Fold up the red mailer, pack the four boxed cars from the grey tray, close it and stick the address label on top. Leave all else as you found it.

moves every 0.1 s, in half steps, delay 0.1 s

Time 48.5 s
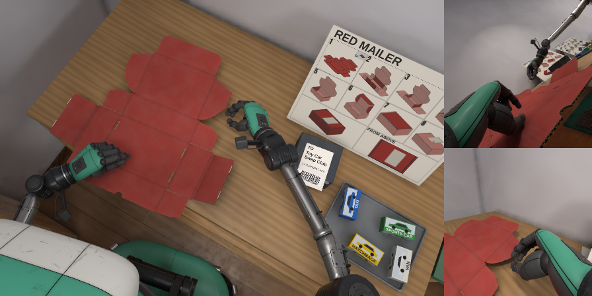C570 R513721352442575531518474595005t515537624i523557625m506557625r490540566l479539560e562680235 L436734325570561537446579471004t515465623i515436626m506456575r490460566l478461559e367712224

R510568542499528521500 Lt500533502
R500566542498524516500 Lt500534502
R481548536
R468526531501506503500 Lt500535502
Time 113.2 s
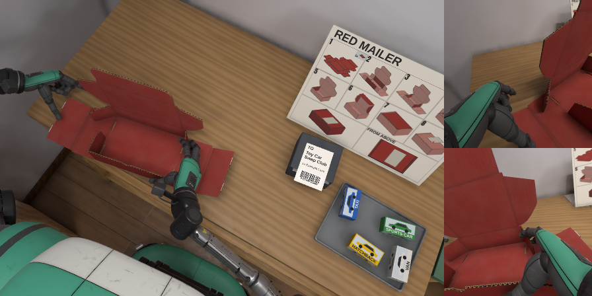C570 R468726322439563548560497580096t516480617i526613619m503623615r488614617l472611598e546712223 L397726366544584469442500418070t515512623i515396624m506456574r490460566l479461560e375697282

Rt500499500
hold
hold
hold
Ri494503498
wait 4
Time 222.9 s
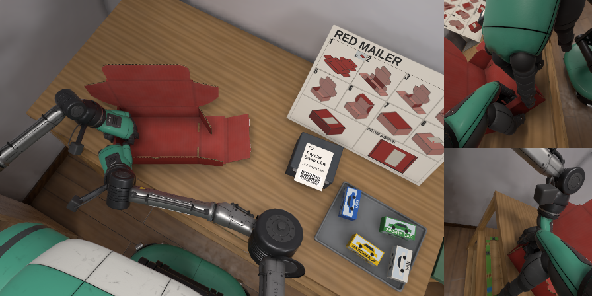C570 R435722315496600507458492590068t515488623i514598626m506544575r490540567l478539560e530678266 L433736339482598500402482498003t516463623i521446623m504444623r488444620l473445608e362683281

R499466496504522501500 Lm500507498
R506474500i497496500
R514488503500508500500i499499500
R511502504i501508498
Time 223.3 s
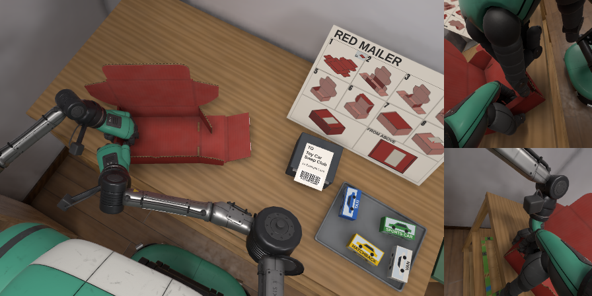C570 R437717315497599510467490594065t515488623i512592626m506544574r490540567l478539560e530676267 L433736339481598500402481498003t516464623i521446623m504445623r488444620l473445608e362683281

R507512505i503512498
R503516503i503511498
R501514504
R497512503
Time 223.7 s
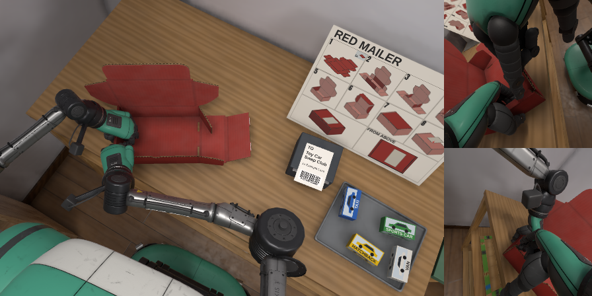C570 R438719315496599510468490594071t515488623i514604624m506544574r490540567l478539560e531677266 L433736339481598500402481498003t516464623i521446623m504445623r488444620l473445608e362683281

R496512505i501502499
hold
Ri502502499
hold
hold
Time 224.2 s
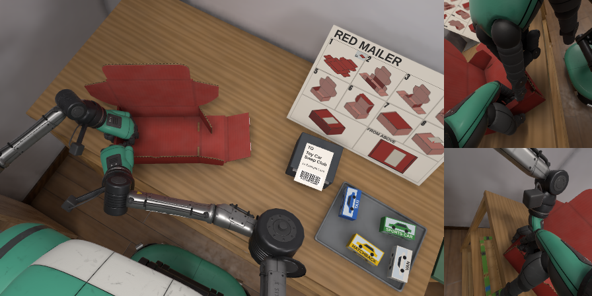C570 R437719315496599511468488594071t515488623i514604624m506544574r490540567l478539560e530678266 L433736339481598500402481498003t516464623i521446623m504445623r488444620l473445608e362683281

Ri503504499
hold
hold
R501510503i500501500
R502514501
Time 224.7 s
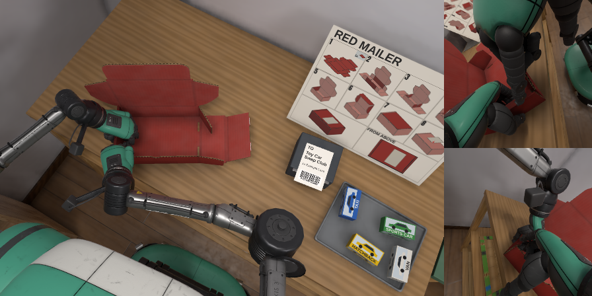C570 R437720315496599510468489594073t515488623i517609623m506544574r490540567l478539560e530678266 L433736339481598500402482498003t516464623i521446623m504445623r488444620l473445608e362683281

R501518503i499498500
R501520504i498496501e496514492
Ri498494502e496514492
Ri498493503
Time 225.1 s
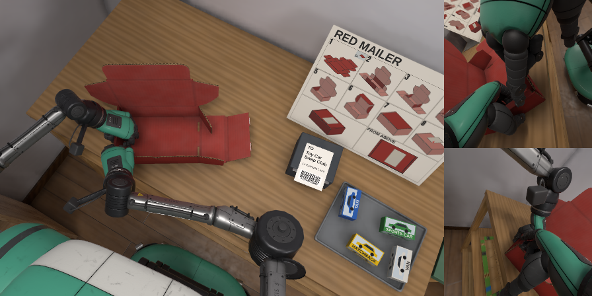C570 R437721314496599511467488594075t515488623i516612621m506544574r490540567l478539560e530680265 L433736339481598500402481498003t516464623i521446623m504445623r488444620l473445608e362683281

Ri499491503
Ri499490504
Ri499489504
R504506506i498489504
R504492506i498488504
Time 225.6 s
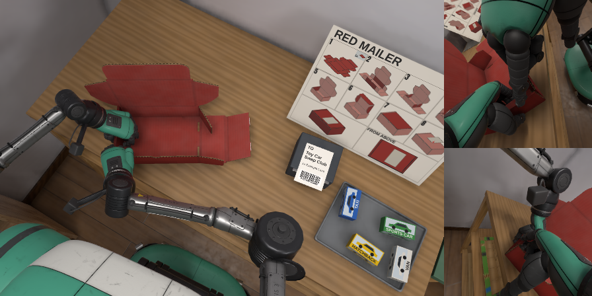C570 R437721314495599512467487594074t515488623i516610622m506544574r490540567l478539560e531680265 L433736339482598500402482498003t516464623i521446623m504445623r488444620l473445608e362683281

R501482509497506503500t500510501
R497480514501512515500i499487502
R494484521504512518500t500513501i500488501
R493490525504508512500t499513500i500490499
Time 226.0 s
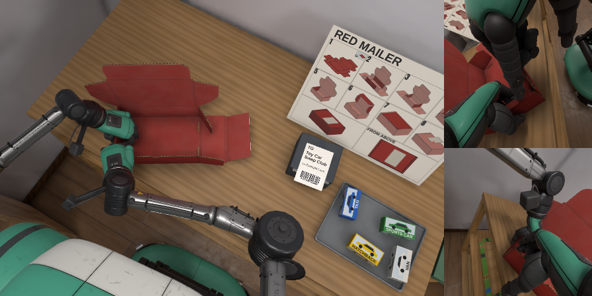C570 R437717316490599513473485595058t515497624i515595626m506544574r490540567l478539560e531681264 L433736339481598500402481498003t516464623i521446623m504445623r488444620l473445608e362683281

R492496529t500514500i500490499
R492496529t500513500i500489500
R494498523t500513500i500487500
R497502514t500501500i500498500
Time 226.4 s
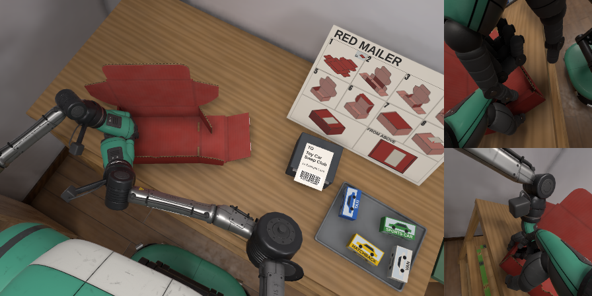C570 R435716321487598514475483595035t515513624i515582625m506544574r490540567l478539560e529680265 L433736339481598500402481498003t516464623i521446623m504445623r488444620l473445608e362683281

R497510508t501510499i501489499m500500498r500500498l501500499
R499514504t500499500i500498500m501500500r500500499l501500500
R501516504t500503500i500496500m500500501
R502516505t500504500i500495500m500500501
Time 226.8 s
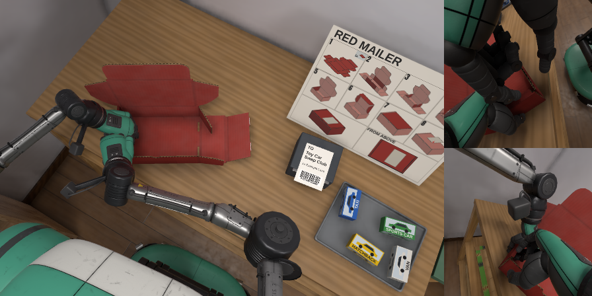C570 R435718322487598514475483595026t515518624i515574625m507544574r490540566l479539559e529681265 L433736339481598500402481498003t516464623i521446623m504445623r488444620l473445608e362683281

R502516505t501521495i502479495m500500498r500500498l500501498
R503520503t503535488i505465487m500500497r500500497l500500497
R504522501t503531489i505465487m500500497r500500497l501500497
Rt499483505i500510503m500500502r500500502l500500502
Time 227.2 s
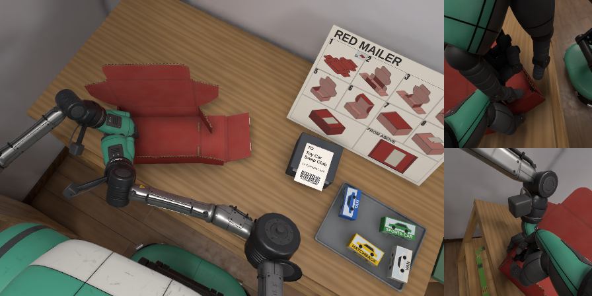C570 R435718322487598516475481595000t517544618i517555620m506544572r490540563l479539557e529682264 L433736339481598500402481498003t516464623i521446623m504445623r488444620l473445608e362683281

Ri498521506m500500502r500500502l500500502
Rt498480505i498521505m500500502r500500502
Ri497523505m500500501r500500501l500500501
Ri497526505
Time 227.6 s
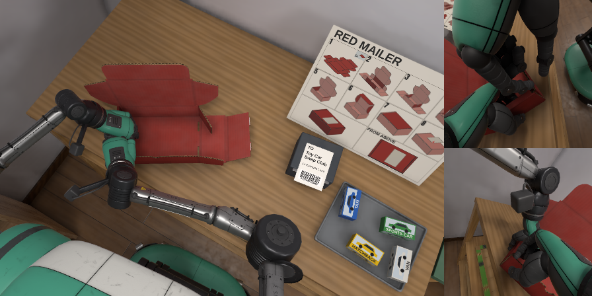C570 R436719321487598515475482595013t515523624i517556621m506544574r490540565l479539559e530682264 L433736339481598500402481498003t516464623i521446623m504445623r488444620l473445608e362683281

R500510511i497529505
Ri497531504
Ri496533503
Ri496534502
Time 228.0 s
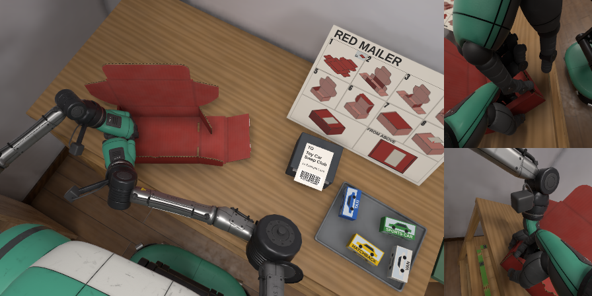C570 R435719321487598515475482595016t515521624i517560623m506544574r490540566l478539559e530682264 L433736339481598501402481498003t515464623i521446622m504445623r487444620l473445608e362683281

Ri496536501
Ri496538500
R504498512i495539500
R510480508t500501500i495538499e508484507
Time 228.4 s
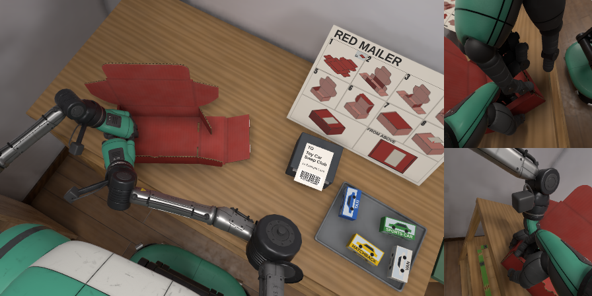C570 R435719320487598514474482595019t515521624i516567624m506544574r490540566l479539559e530682264 L432736340481598501402481498003t514464623i521447622m504445623r487444620l473445608e362683281

R534462518493510495500t500495500i496542496e513472511
R556452527486518491500t500489500i501503499e520448520
R577458545484524490500t500484500i502494501e527434520 L496522494
R588474563487526489500t500482500i499502500e530428517
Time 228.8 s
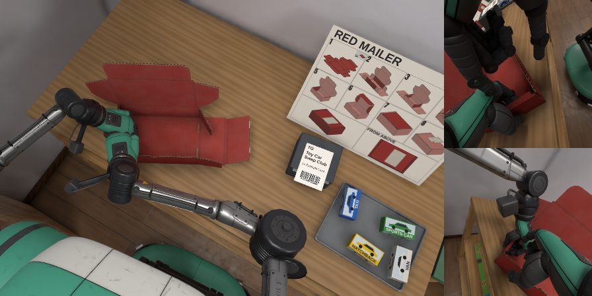C570 R443712323491599510481489598039t515514624i515594625m506544574r490540566l479539559e534673267 L432736340481598500402481498003t514464623i521447622m504445623r487444620l473445608e362683281

R584492568486522491500t500487500i500502501e524448509
R586500569488518492500i500501501e518470502
R583516564489516494500i500498501e518492496
R575538552493512495500t500499500
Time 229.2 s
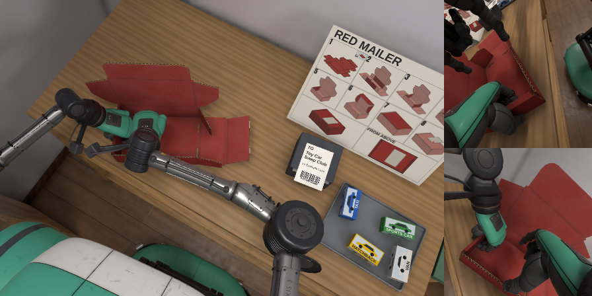C570 R461710336498600502495498600056t515499625i514597625m506544574r490540566l479539559e538666268 L432736340481598500402481498003t514464623i521447622m504445623r487444620l473445608e362682281

R553564536495508496500e508532490
R527580518
R507588505
R501584503
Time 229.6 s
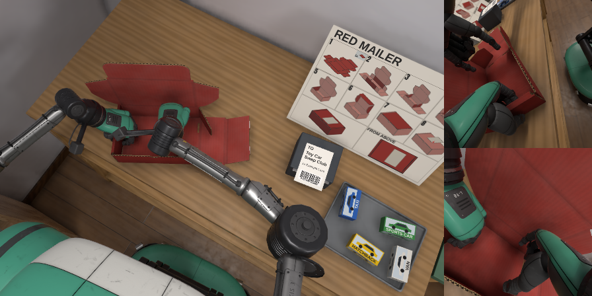C570 R470723342500600499500501600056t515499625i514595626m506544574r490540566l479539559e539673266 L432736340481598501402481498003t514464623i521447622m504445623r487444620l473445608e362683281

R497568501
R498554499
R499538497
R499528497
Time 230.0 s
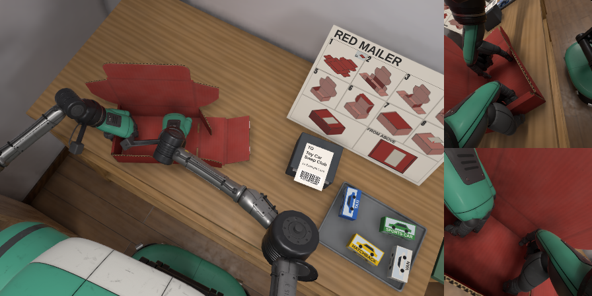C570 R470736342500600499500501600056t515499625i514595626m506544574r490540566l479539559e537678264 L432736340481598501402481498003t514464623i521447622m504445623r487444620l473445608e362683281

R501524498i501500500
Ri502500500
Rt501500500
hold
Ri503500500
Ri503499500 L497520497496500501500t505467484i499512495m501505498
L499512502497502497500t504472487i499510497m501504499l500499501
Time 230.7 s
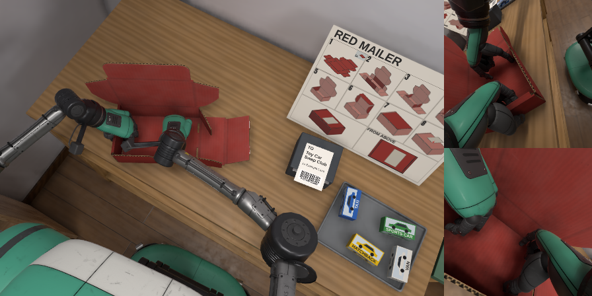C570 R470736342499600500500500600056t514498624i514596625m506543574r490540566l479539559e537678264 L432736340481598501402481498003t514464623i521447622m504445623r487444620l473445608e362683281

R501524498t501500500i503499501 L502504507501502492500t504475489i499508497m500503499r500501500
L501496509511502487500t503477491i499507498m500502499
L500488511522502487500t503479492i499507498
Ri504499501 L500482513529502485500t502480493i500506498l499501500
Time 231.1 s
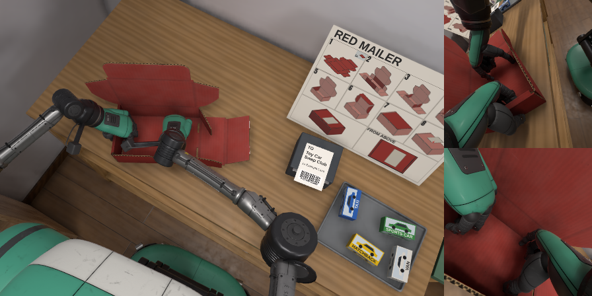C570 R470736342500600500501500600057t515498624i514595625m506543574r490540566l479539559e537678264 L432735340487599505401487499004t515465623i521446623m504444624r487444621l473443609e360682277

L502480513531502485500t501482493
Rt501500501 L502480513531502485500m500503499
L502480513533504486500l501501500
L500484513532504488500t499482493m500502499
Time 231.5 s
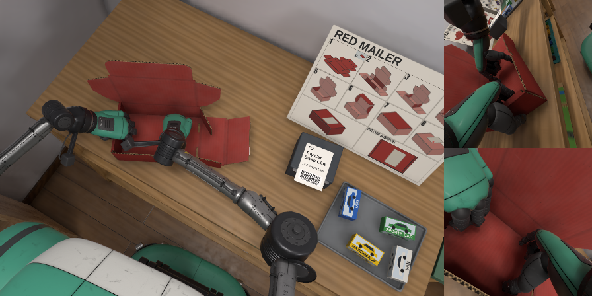C570 R470736342500600500501500600056t515499625i516597625m506543574r490540566l479539559e537678264 L433733343498596528400498499005t516465624i521446624m504444624r487443621l472443610e357685268

Rt501498500 L500486513533504491500
Rt500505500i500492501m500500499r500500499l500500499 L499488515533502491500t498483494
Rt500513501i500483502m500500497r500500497l501500497 L500490513533502491500
Rt500520500i500476501 L498492512534504489500
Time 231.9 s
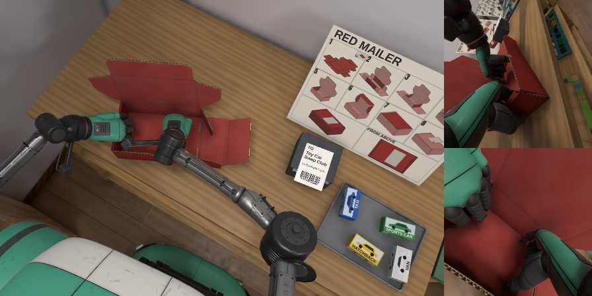C570 R470736342499600499501501600056t515500625i515598625m506544574r490540565l478539559e537678264 L433732345504589545400503502005t517465624i521446624m504444624r487443621l473442610e357689259

Rt501518500i501478501m500500497r500500497l501501497 L498492512536504489500
Rt501514500i501483501m500500497r500500497l501500498 L497492514533504491500t497483494l501503499
Rt501509500i502490500m500500497l500500498 L498494512529502491500i499506498
Rt500504500i501496500m500500497r500500497l500500498 L499502510519500494500t497482493i499508497m500505498r501503499l501505498
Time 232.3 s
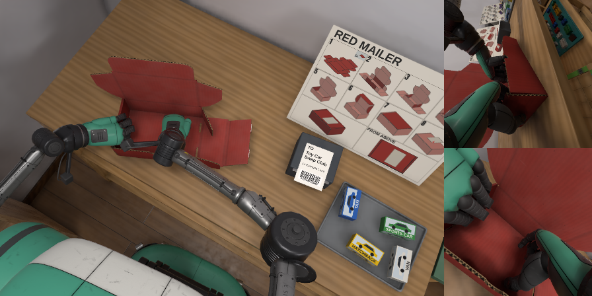C570 R470735342499600500500500600046t515506625i514589626m506544570r490540561l479540555e537678264 L433731347511577563401509507005t516465624i521446624m504443624r487442621l473441610e359693250

Rt499500500i501499500m500500497l500500498 L497510508l501505498
Rt499498500i501500500m500500497r500501498l500501498 L498512506m500505499
Rt499497500i501501500m500501498l500501499 L498514506l501504499
Rt499495500i501502500m500500501r499502501l500501501
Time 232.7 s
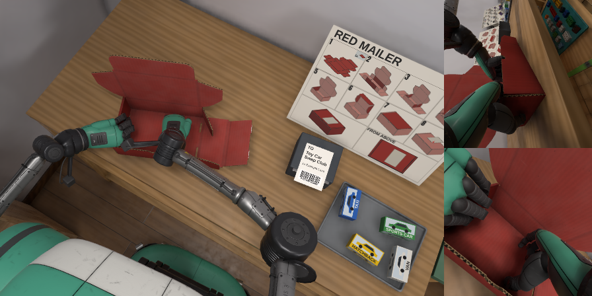C570 R470735342499600500500500600046t516507625i514590625m506544566r490540559l479540553e537678264 L433731347512572568401510507004t515465624i521446624m504444624r488442621l473441610e360694249

Rm500500503l500500502 Ll502503499
Rt499494500i501502501m500500504r500500503l500499503
Ri501503500m500500503r500499503
Rt499493499m500500503l501499502 Lt498483494i499507498
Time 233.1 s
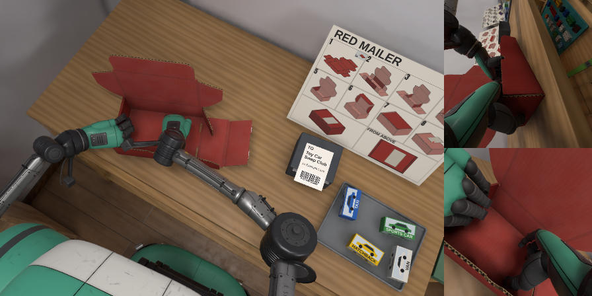C570 R470735342499600500500500600045t516507625i514590626m506544569r490541561l478540555e537678264 L433731347512572568401510507004t515465624i521446624m504444625r488442621l473441610e360694248

R505532498r500500502l501500502 Lt497486495i499505498m500503498l501503499
R506536496m500500502 Lt497489497i500504499m500503499r500502499
R506538494 L498510512498506499500t497490497l501502499
Rr500500501l500500501 L500508519498516499500t497491497i500503499m501502499
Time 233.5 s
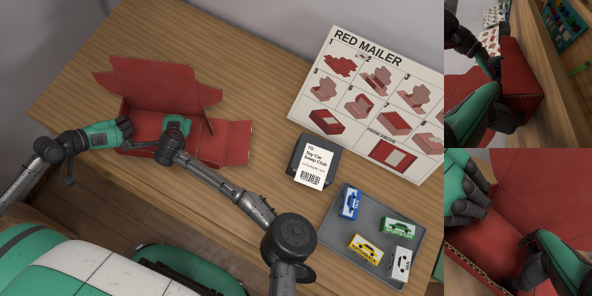C570 R470735342499600500500500600046t516507624i514592625m506544572r490541563l479540557e537678264 L433731347512572568401510508005t514465624i521446624m504444624r488442621l473441610e360694249

L499506527498518499500t498491497r500501500
Rt499492500i501502500m500500501 L500506530t499492497l501500500
L500506530l499500500
L501508528t499493498
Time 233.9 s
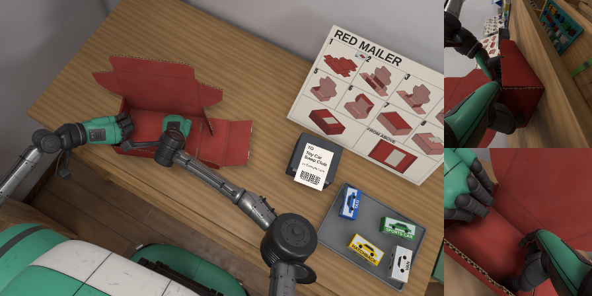C570 R470735342499600500500500600046t516507624i514592625m506544573r490541564l479540558e537678264 L433732351519572567402510517005t513465624i521445624m505444624r488442621l474441609e360694254

L501512522l498500500
L500516513t500494499l499500500e500496511
Le498496506
L498516506
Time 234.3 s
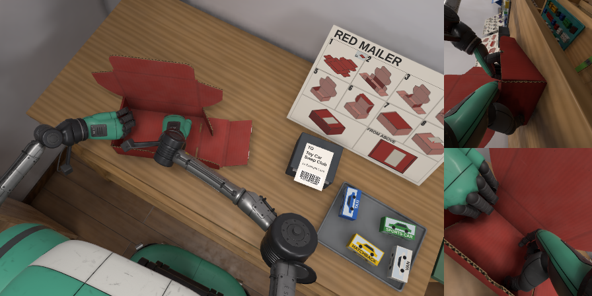C570 R470735342499600500500500600046t516507625i514592625m506544573r490541564l479540558e537678264 L434732353519572567402510517005t513465624i521445624m505444624r488443621l473441609e360693256

hold
hold
L499522508t502492498m500501500
L499528508497502501500t502491497i500505498m500502500
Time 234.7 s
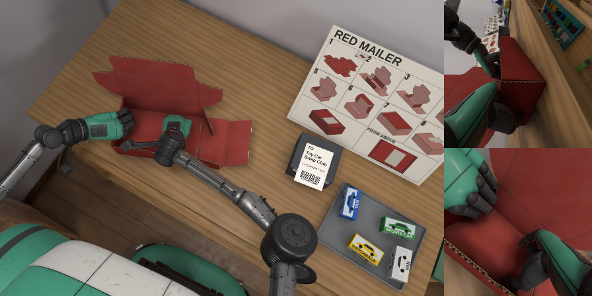C570 R470735342499600500500501600046t516507625i514593625m506544573r490541564l479540558e537678264 L434732353519572567402510516005t512465624i521445624m505444624r488443621l473441609e360693256

L499534508t502490497
L499538508t504489497i500503499m500501500
L497540508t504489497
L497542508
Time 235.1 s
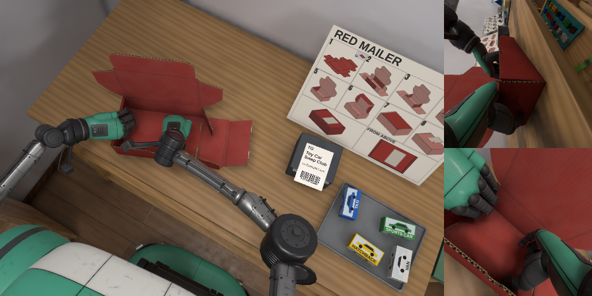C570 R470735341499600499500501600045t516509625i514594625m506544573r490541564l479540558e537678264 L434733353518573566402510516005t512465624i521446624m505444625r488443621l473441609e360693257

hold
hold
hold
R506514500e509498499 L495528507t505483494i499506498m500503499r500502499l500501500
R506488500t499498500i501493500e512486502 L494516506t506476491i499509497m500505498
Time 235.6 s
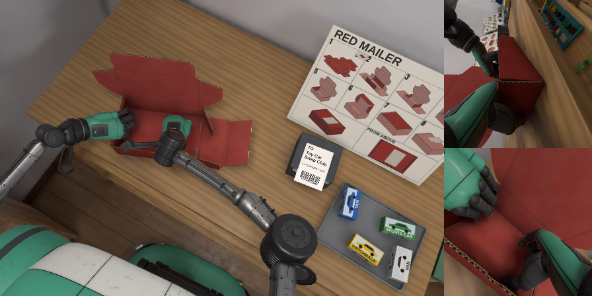C570 R470735341499600499500501600045t516509625i515594625m506544573r490541564l479540558e537678264 L434733353518573565402510516005t511465624i521446624m505444625r488443621l473441609e360693258

R501448503t499505500i500486501m500500499e515472505 L494504506i499510496
R494408500t500517499i500480500m500500497r500500497l500500498 L496494505t506476491i499511496l500501500
R497396490501502503500t501523498i501478498 L497494501i499512495m500506497
R504404476502506507500t500497500i500501500m500500503r500499502l500500502 Ll500502500
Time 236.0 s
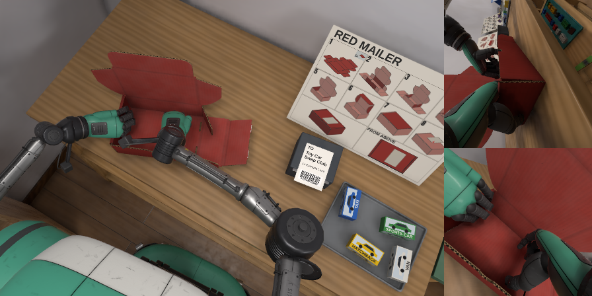C570 R470724341500600499500501600031t515515624i515578626m506544571r490541563l478540557e540672266 L433732355518574565402509517004t512464624i520445625m504444625r487443621l473441609e360692257

R515432452503514514500t500496500i500505500
R519460428503518520500r500500502l500500502e562508469
R523484417504522525500i500501500r500500501e568522458 L502502501500506500500
R524494415503522527500e564530451 L502500505500514500500
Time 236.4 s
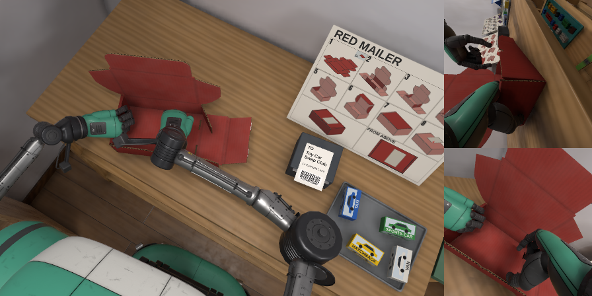C570 R472711331489599503510498599032t515515624i516579625m506544575r490540565l478539559e551672260 L433732354519573566402510517004t512464624i520445625m504444625r487443621l473442610e360693257

R525498413503522527500r500500501l501500500e559534447 L501500509500524500500
R523498413503524527500e554534443 L502500513500528500500
R522498410503524527500e549534439 L503500516498532499500
R523498413503522527500e546532436 L505500517499534497500
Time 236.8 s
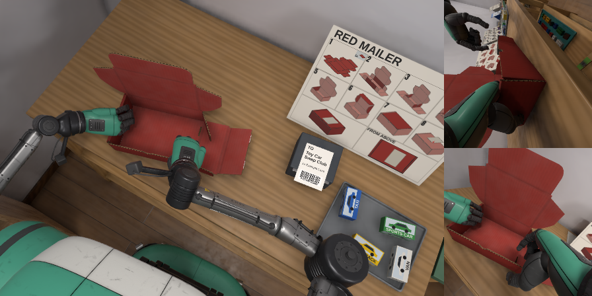C570 R476710314472595510527498596032t515515624i515579626m506544575r490540566l479539559e563679249 L434732356529573562406509533004t512464624i520445625m504444625r487443621l473442610e361693264

R519498424503518522500e537526443 L503500514501530498500
R515498441500514517500e526520456 L502500511500526500500
R506498466500508511500e513510475 L501500509500518500500
L502500505498512499500t503482493i500509496m500505498
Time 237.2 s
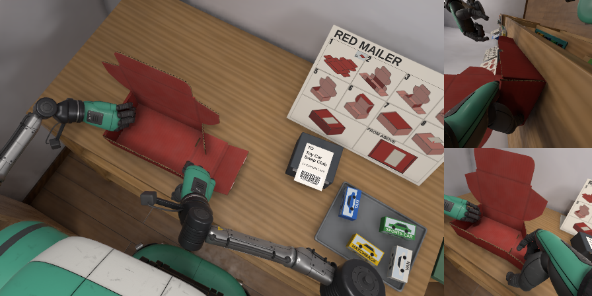C570 R480708300460590516538500593032t515515624i515579626m506544575r490540566l479539559e569683240 L435732359541573555415509552004t512464624i520445625m504444625r487443621l473442610e364693272

R499502497 L504500499t501494498i500503499m500502499r500501500l500501500
L507494498t500501500i500499500m500499500r500499500l500499500
L504486495500500500500t500501500i500498500m500498500r500498500l500498500
L498472493499500502500t501499500i500499500m500499500r500499500l500499500
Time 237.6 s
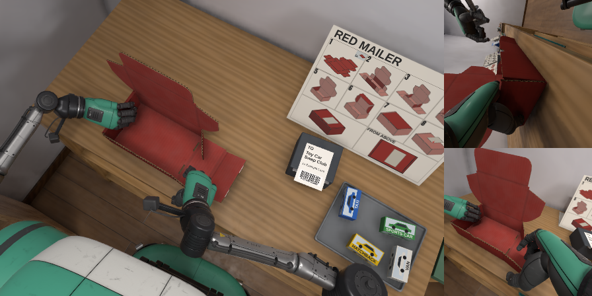C570 R479708299459590517538500592032t515515624i515579626m506544575r490540566l479539559e569683240 L436731359543573553417510555007t511466624i520444625m504443625r487442621l473441610e365692273

L491446488489500507500t501499500i500499500m500499500r500499500l500499500
L489426483477498511500t500501499i500497500m500497500r500497500l500497500
L492428480473492511500t501508499i500491500m500491500r500491500l500493500
L500446481473482510500t502514499i500485500m500486500r500490500l499485499
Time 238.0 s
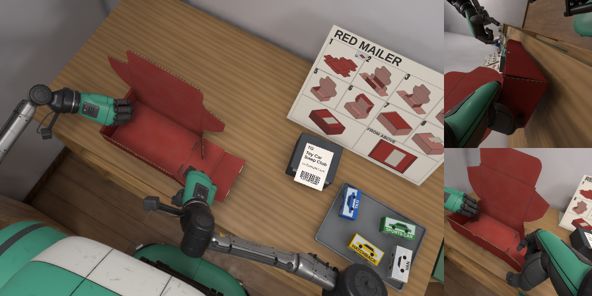C570 R479708299459590517538500592032t515515624i515579626m506544575r490540566l479539559e569683240 L434720356539580546416511553012t512468624i520442625m504441625r487440621l473438610e360684276

L506466483476476506500t503518500i500482500m500485500r500485500l499482499e480466501
L507476486480472503500t502517501i501481501m500483501r500482500l499481499
L509484486480470501500t501514501i501484501m500484501r500485501l500485499
L511486487483468500500m500489500r500489500
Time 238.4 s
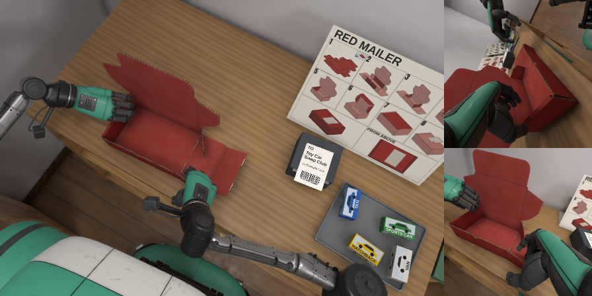C570 R479709299459590517538500592032t515515624i515579626m506544575r490540566l479539559e569683240 L435713352527589537407514533057t515490624i521417626m504418626r487418622l472414609e357679275

L512488490485468501500l501496500
L510488491485470501500
L507490492487474502500
L506492494491480501500
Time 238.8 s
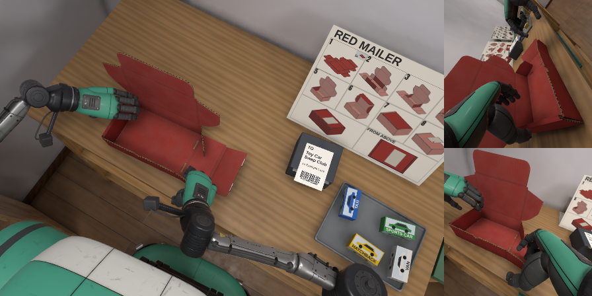C570 R479709299459590517538500592032t515515624i515579626m506544575r490540566l479539559e569683240 L437711350519592533402516513066t515494625i521413626m504413625r487413621l473409609e355677274

L506496496496488501500
L503498499498496499500
hold
hold
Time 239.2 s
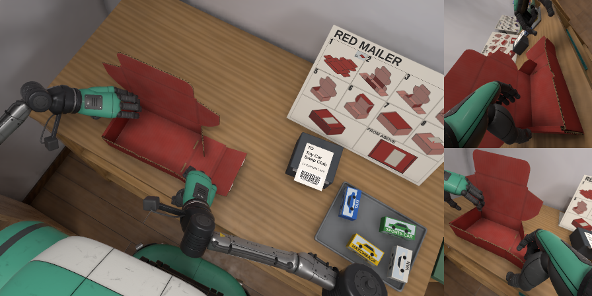C570 R479709299459590517538500592032t515515624i515579626m506544575r490540566l479539559e569683240 L437711350517594531401516505066t515494625i521413626m504413625r487413621l473410609e355677273

hold
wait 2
R499500496 L499498497
R499498496
L499500497
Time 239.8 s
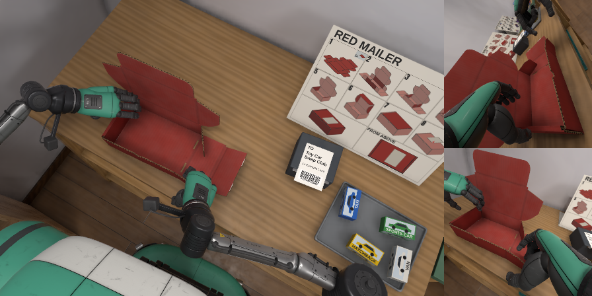C570 R479709299459590516538500592032t515515624i515579626m506544575r490540566l479539559e569684240 L437711349517594531401516505066t515494625i521413626m504413625r487413621l473410609e355677273

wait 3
Rt500499500i500501500
Rt500495501i500506501m499500507r500500503l500499501
Rt500486501i502514501m499505526r499499519l502496509
Rt500481500i505522499m498538546r497521547l500505533
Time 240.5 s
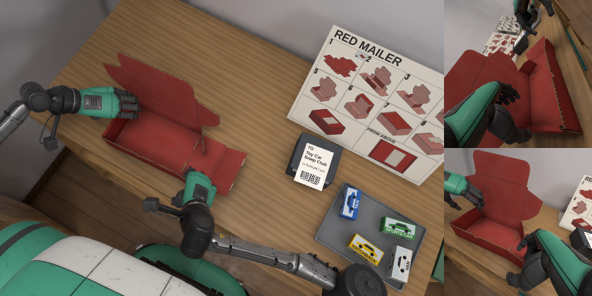C570 R479708299459590517538500592037t515512625i515583626m506543579r490540568l479539560e569683240 L437711349517594531401516505066t515494625i521413626m504413625r487413621l473410609e355677273

Rt500480499i504518498m502559541r495554551l495534547
Rt500486498i500507499m500555523r498558534l492564533
Ri500503499m499525504r500542509l493559509
Rm498511499r502521499
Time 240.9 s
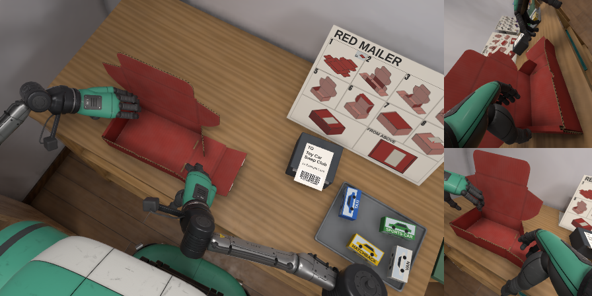C570 R479708299459590516538500592096t515489624i521605625m506599626r486591623l474584609e569684240 L437711349517594531401516505066t515494625i521413626m504413625r487413621l473410609e355677273

Rr501511498l499511495
R502502501r500506499 L501500498500498500500
R505504504499502497500 L503500497496490501500
R507506509499506497500 L508502496491482501500
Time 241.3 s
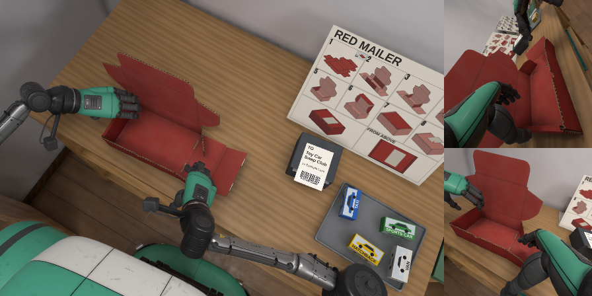C570 R480709299459590516538500592096t515488623i521602625m504606625r488606622l471604603e569684240 L437711349517594531401516504066t515494625i521413626m504413625r487413621l473410609e355677273

R510506514499508497500 L510502497489474500500
R511508517499508497500 L512502496487468500500e494484500
R515508518499508497500 L512502496487466500500
R515508516499510497500 L513502494487466500500
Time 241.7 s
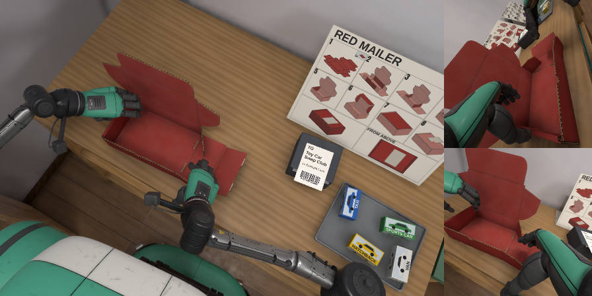C570 R482710302462591517543501590096t515488623i521602625m504606625r488607622l471604602e568684240 L439711348511596526402515484066t515494625i521413626m504413625r487413621l473410609e354674273

R515508516499510497500 L511504493487466500500
R512508519499510497500 L510502495487466502500
R512508521499508497500 L510502495487466502500
R512508521499508497500 L512502496487466500500
